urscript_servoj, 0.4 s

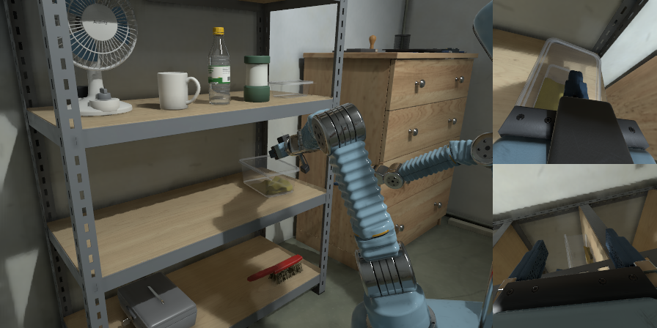R joints -27 51 3 85 -45 -28 -72, 661 222 510, 58 80 -12, -7 -10 -99, 94. L joints -6 3 -18 108 76 -27 -74, 588 474 591, 76 51 -41, 61 -78 16, 0. Torso joints 25. Camera -692 465 942, 95 8 -29, 8 -100 0
servoj([-0.4679, 0.8860, 0.0468, 1.4870, -0.7875, -0.4911, -1.2586]) # right
rq_move(0) # right
servoj([-0.0992, 0.0586, -0.3106, 1.8804, 1.3320, -0.4705, -1.2971]) # left
rq_move(255) # left
set_torso([0.025])

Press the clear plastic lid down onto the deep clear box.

servoj([-0.0663, 0.1528, -0.3282, 1.7497, 1.6495, -0.4259, -1.7579]) # left
